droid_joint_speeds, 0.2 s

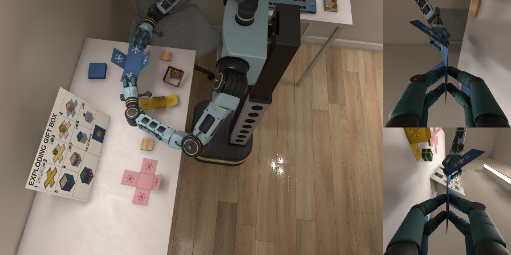R joints 57 49 -94 79 12 46 46, 520 -90 946, 27 96 -7, 0 7 100, 0, tips 18 -5 131, 19 6 130, -19 5 131, -19 -7 130. L joints 20 41 -37 87 129 -47 -91, 517 90 948, 31 -94 -17, -5 16 -99, 0, tips 19 5 130, 19 -6 131, -19 -7 131, -19 5 131. Torso joints 754. Base. Camera 165 760 2118, 3 -37 -93, -99 -13 2

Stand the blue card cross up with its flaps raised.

[-0.01, -0.01, 0.00, -0.01, 0.00, 0.00, 0.00, 1.00, 0.000, 0.000, 0.000, 0.000, 0.000, 0.000, 0.000, 0.000, 0.000, 0.000, 0.000, 0.000, 0.38, 0.32, -0.42, 0.33, -0.45, 0.27, 0.60, 1.00, 0.000, 0.000, 0.000, 0.000, 0.000, 0.000, 0.000, 0.000, 0.000, 0.000, 0.000, 0.000, 0.003, 0.000, 0.000, 0.00]
